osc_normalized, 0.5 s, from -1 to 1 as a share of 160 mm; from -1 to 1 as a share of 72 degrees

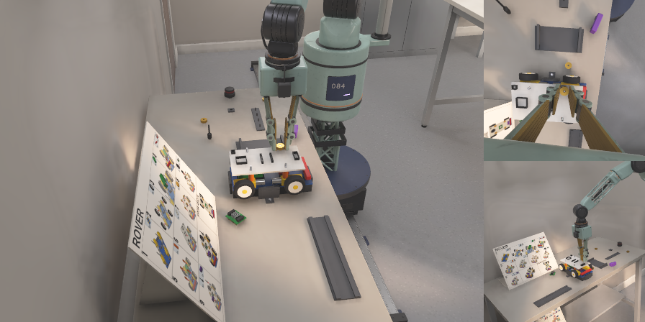R 813 -387 120, 0 0 -100, 6 100 0, 23. Base. Camera 1847 -574 798, -81 6 -58, 9 100 -3

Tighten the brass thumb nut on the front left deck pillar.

[-0.001, -0.001, 0.004, -0.003, -0.001, -0.113, 0.57, 0.000, 0.000, 0.000]
